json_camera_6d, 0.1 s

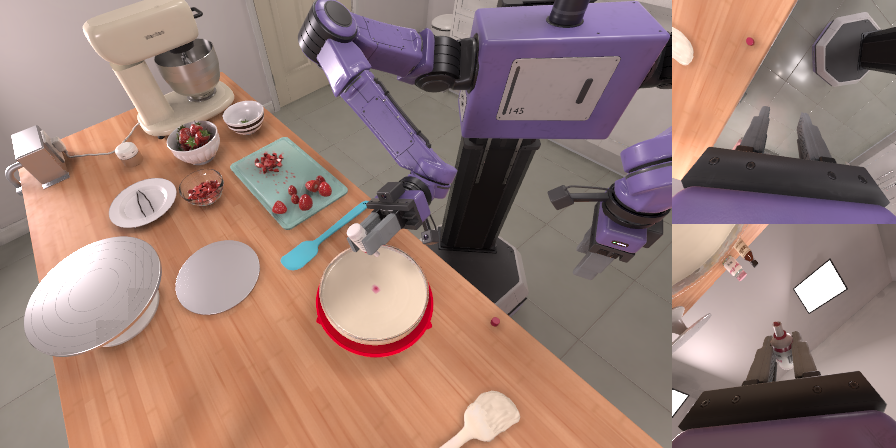R 44 30 562, -66 57 -49, 63 7 -77, 25. L 416 59 578, 10 62 78, 47 -72 51, 40. Camera 1593, -10 -62 -78
{"right": {"position": [0.044, 0.030, 0.562], "rotation": [0.408, 0.816, 0.410, 0.632, 0.072, -0.771], "gripper": 0.025}, "left": {"position": [0.416, 0.059, 0.578], "rotation": [-0.875, -0.316, 0.367, 0.473, -0.719, 0.509], "gripper": 0.040}}

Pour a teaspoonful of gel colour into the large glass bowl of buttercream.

{"right": {"position": [0.036, 0.031, 0.576], "rotation": [0.600, 0.797, 0.071, 0.375, -0.202, -0.905], "gripper": 0.018}, "left": {"position": [0.416, 0.059, 0.579], "rotation": [-0.875, -0.316, 0.367, 0.473, -0.719, 0.509], "gripper": 0.040}}
